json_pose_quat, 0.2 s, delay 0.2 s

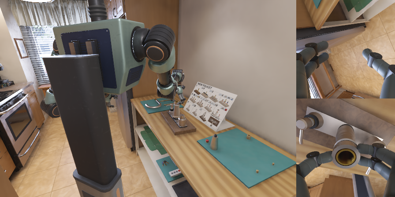R 598 -181 1036, 0 0 -100, -45 -89 0, 35, tips 0 -27 129, 12 25 130, -12 26 130. L 458 328 1035, 69 13 -72, -71 -8 -70, 60, tips 0 39 145, 12 -38 147, -12 -38 146. Base. Camera -434 -426 1498, 84 40 -37, 42 -91 -5
{"right": {"position": [0.598, -0.181, 1.036], "rotation": [0.001, 0.972, -0.233, 0.000], "gripper": 0.035, "thumb": [0.000, -0.027, 0.129], "index": [0.012, 0.025, 0.130], "middle": [-0.012, 0.026, 0.130]}, "left": {"position": [0.458, 0.328, 1.035], "rotation": [0.295, -0.697, 0.610, -0.235], "gripper": 0.060, "thumb": [0.000, 0.039, 0.145], "index": [0.012, -0.038, 0.147], "middle": [-0.012, -0.038, 0.146]}, "base": [0.000, 0.000, 0.000]}

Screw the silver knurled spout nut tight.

{"right": {"position": [0.598, -0.182, 1.036], "rotation": [0.003, 0.865, -0.502, 0.001], "gripper": 0.021, "thumb": [0.000, -0.020, 0.126], "index": [0.012, 0.020, 0.128], "middle": [-0.012, 0.019, 0.128]}, "left": {"position": [0.459, 0.328, 1.035], "rotation": [0.295, -0.697, 0.610, -0.234]}}
